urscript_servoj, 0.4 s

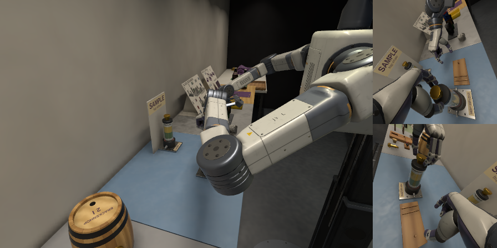R joints 63 63 -91 107 89 -34 -12, 470 -203 134, -13 12 -98, 64 77 1, 41, tips 15 8 125, 15 85 126, 6 43 74, -10 40 66, -21 39 60. L joints 58 32 -75 115 52 -64 21, 455 -15 203, 0 0 -100, -53 85 0, 46, tips 15 -16 124, 24 -77 125, 6 -78 125, -10 -40 66, -21 -39 60. Torso joints 875. Base. Camera 283 722 608, 32 -85 -42, -94 -34 -4
servoj([1.1036, 1.1070, -1.5888, 1.8591, 1.5541, -0.5912, -0.2107]) # right
rq_move(147) # right
set_thumb([0.015, 0.008, 0.125]) # right
set_index([0.015, 0.085, 0.126]) # right
set_middle([0.006, 0.043, 0.074]) # right
set_ring([-0.010, 0.040, 0.066]) # right
set_little([-0.021, 0.039, 0.060]) # right
servoj([1.0130, 0.5537, -1.3094, 2.0000, 0.9013, -1.1094, 0.3718]) # left
rq_move(133) # left
set_thumb([0.015, -0.016, 0.124]) # left
set_index([0.024, -0.077, 0.125]) # left
set_middle([0.006, -0.078, 0.125]) # left
set_ring([-0.010, -0.040, 0.066]) # left
set_little([-0.021, -0.039, 0.060]) # left
set_torso([0.875])
set_base([0.000, 0.000, 0.0000])

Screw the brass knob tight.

servoj([1.1042, 1.1058, -1.5894, 1.8595, 1.5513, -0.5923, -0.2076]) # right
set_index([0.015, 0.086, 0.126]) # right
set_middle([0.007, 0.043, 0.074]) # right
servoj([0.9099, 0.4203, -1.2850, 2.0832, 0.4552, -1.5262, 1.0442]) # left
rq_move(132) # left
set_base([0.000, 0.000, 0.0006])
